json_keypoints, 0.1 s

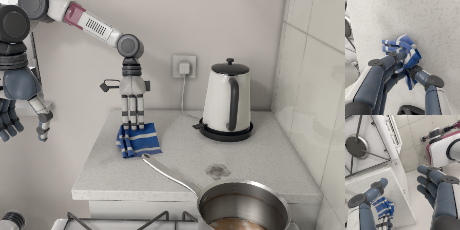R 508 -174 1083, 0 0 -100, -96 27 0, 60, tips 0 -40 145, 23 38 147, 0 38 147, -23 38 147. L 706 85 976, 5 -38 -92, -10 92 -38, 3, tips 0 15 145, 23 -2 145, 0 -6 148, -23 2 146. Camera 843 -807 1416, -2 91 -41, 100 2 0
{"right": {"points": [507.7, -173.6, 1202.9, 546.6, -184.6, 1083.0, 469.8, -163.0, 1082.7], "thumb": [0.0, -39.7, 144.6], "index": [23.0, 37.7, 146.8], "middle": [0.0, 37.7, 146.7], "ring": [-23.0, 38.1, 146.6]}, "left": {"points": [700.3, 130.0, 1086.5, 704.9, 95.0, 971.3, 707.2, 74.1, 980.0], "thumb": [0.0, 14.7, 144.6], "index": [23.0, -1.7, 145.5], "middle": [0.0, -5.7, 147.7], "ring": [-23.0, 1.7, 145.7]}}

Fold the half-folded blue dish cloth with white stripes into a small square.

{"right": {"points": [507.5, -173.7, 1203.2, 546.4, -184.7, 1083.4, 469.6, -163.1, 1083.0], "thumb": [0.0, -39.1, 144.5], "index": [23.0, 37.8, 146.5], "middle": [0.0, 37.8, 146.6], "ring": [-23.0, 37.5, 146.3]}, "left": {"points": [698.9, 143.7, 1072.9, 702.4, 114.4, 956.2, 704.5, 95.6, 962.7], "thumb": [0.0, 8.5, 142.0], "index": [23.0, -1.6, 145.7], "middle": [0.0, -0.1, 145.2], "ring": [-23.0, 2.9, 145.2]}}
